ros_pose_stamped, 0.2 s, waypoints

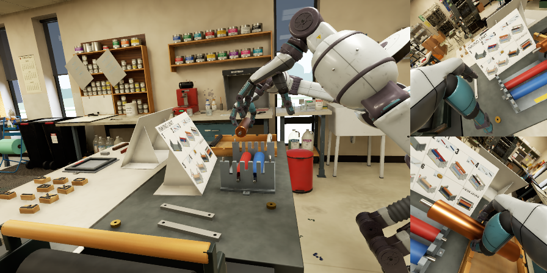R 768 19 174, 0 0 -100, 100 -1 0, 45, tips 22 26 153, 30 91 154, 6 91 154. L 642 449 298, 0 0 -100, -100 0 0, 119, tips 21 14 152, 30 -130 154, 6 -130 154. Base. Camera 615 1222 401, 28 -93 -22, -96 -27 -8
right_pose: {position: {x: 0.7680, y: 0.0188, z: 0.1742}, orientation: {x: -0.709, y: -0.705, z: 0.001, w: 0.002}}
right_gripper: {position: 0.0450}
right_thumb: {thumb_x: 0.0219, thumb_y: 0.0256, thumb_z: 0.1529}
right_index: {index_x: 0.0301, index_y: 0.0906, index_z: 0.1544}
right_middle: {middle_x: 0.0063, middle_y: 0.0914, middle_z: 0.1543}
left_pose: {position: {x: 0.6422, y: 0.4490, z: 0.2978}, orientation: {x: 0.707, y: -0.707, z: -0.001, w: 0.001}}
left_gripper: {position: 0.1190}
left_thumb: {thumb_x: 0.0214, thumb_y: 0.0135, thumb_z: 0.1519}
left_index: {index_x: 0.0299, index_y: -0.1296, index_z: 0.1536}
left_middle: {middle_x: 0.0058, middle_y: -0.1301, middle_z: 0.1545}
base: {forward: 0.0000, left: 0.0000, turn_left: 0.000}

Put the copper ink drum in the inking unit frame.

right_pose: {position: {x: 0.7545, y: 0.0752, z: 0.1782}, orientation: {x: -0.709, y: -0.705, z: 0.000, w: 0.001}}
right_gripper: {position: 0.0301}
right_thumb: {thumb_x: 0.0246, thumb_y: 0.0557, thumb_z: 0.1449}
right_index: {index_x: 0.0297, index_y: 0.0717, index_z: 0.1495}
right_middle: {middle_x: 0.0065, middle_y: 0.0813, middle_z: 0.1513}
left_pose: {position: {x: 0.6417, y: 0.4489, z: 0.2982}, orientation: {x: 0.707, y: -0.707, z: 0.000, w: 0.000}}
